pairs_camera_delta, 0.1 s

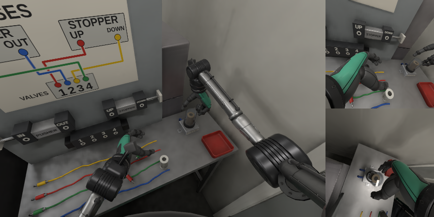R 133 6 677, -41 65 64, 90 22 37, 73, tips 15 3 124, 24 91 125, 6 91 125, -10 40 66, -21 39 60. L -62 128 551, 63 13 77, 56 61 -56, 66, tips 15 -6 124, 24 -88 126, 6 -87 125, -10 -40 66, -22 -39 59. Base. Head -2 47. Camera 640, 0 -68 -73

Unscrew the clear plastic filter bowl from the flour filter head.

R: position x=+0 y=+14 z=+14 rotation rx=-0.5 ry=+19.5 rz=+20.8 grip=+1 thumb thumb_x=+0 thumb_y=+0 thumb_z=+0 index index_x=+0 index_y=+0 index_z=+0 little little_x=+0 little_y=-1 little_z=+0 | L: position x=+0 y=+0 z=+0 grip=-1 thumb thumb_x=+0 thumb_y=+1 thumb_z=+0 index index_x=+0 index_y=+0 index_z=+0 middle middle_x=+0 middle_y=+0 middle_z=+0 ring ring_x=+0 ring_y=+0 ring_z=+0 little little_x=+0 little_y=+0 little_z=+0 | base forward=+0 left=+0 turn_left=+0.0 | head pan=-0.1 tilt=+0.0
